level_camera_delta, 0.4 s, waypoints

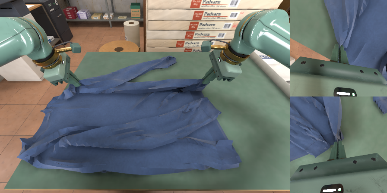R 239 315 348, -16 96 21, 0 -21 98, 2. L -274 327 347, 11 96 24, 23 21 -95, 4. Base. Head 0 50. Camera 1217, 0 77 64, 100 0 0

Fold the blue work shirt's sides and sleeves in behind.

R502501471506499502499 L499499475506512499498 B500500500
